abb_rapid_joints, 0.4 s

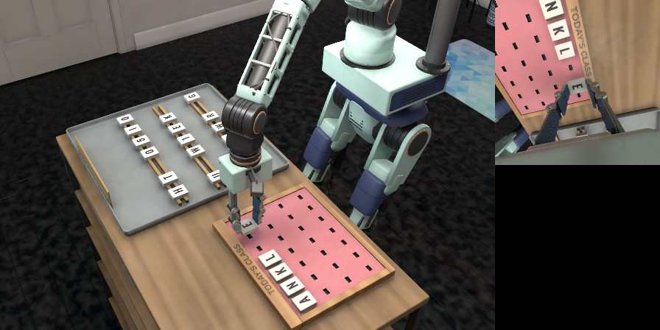R joints -22 50 4 80 -4 50 -63, 564 242 85, -1 0 -100, 100 0 -1, 41. Torso joints 406. Base. Camera 976 943 957, -38 -65 -66, -85 52 -1
MoveAbsJ [-22.0,50.3,3.7,80.1,-3.7,50.1,-63.2], vmax, fine, tool0;
g_MoveTo 40.7;
Set_torso [406.1];
Set_base [0.0,0.0,0.0];

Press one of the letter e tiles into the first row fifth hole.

MoveAbsJ [-25.4,52.7,3.9,77.9,-3.8,49.5,-59.6], vmax, fine, tool0;
g_MoveTo 29.9;
Set_base [-0.2,0.0,0.0];
